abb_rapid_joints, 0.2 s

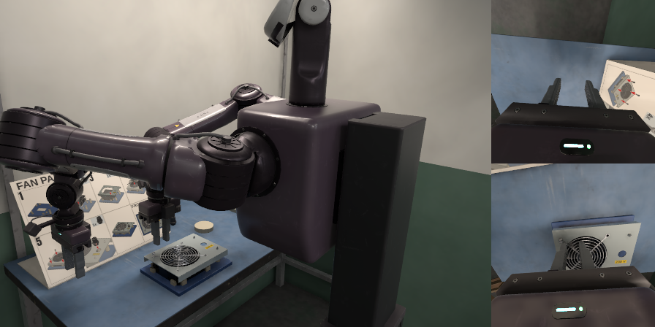R joints 100 1 -112 82 -69 12 -8, 468 48 101, 0 0 -100, -1 -100 0, 22. L joints 103 41 -124 86 -66 11 44, 534 270 81, 0 0 -100, 100 -1 0, 45. Torso joints 733. Base. Camera -313 646 622, 60 -75 -29, -77 -63 3
T_ROB_R: MoveAbsJ [99.7,0.9,-111.9,82.1,-69.5,12.3,-8.0], vmax, fine, tool0;
T_ROB_R: g_MoveTo 21.9;
T_ROB_L: MoveAbsJ [103.3,41.1,-123.8,86.3,-65.6,11.3,44.2], vmax, fine, tool0;
T_ROB_L: g_MoveTo 45.1;
Set_torso [733.1];
Set_base [0.0,0.0,0.0];

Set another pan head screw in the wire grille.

T_ROB_R: MoveAbsJ [100.3,10.5,-112.4,91.9,-69.0,9.5,-8.4], vmax, fine, tool0;
Set_base [0.0,-0.1,0.0];
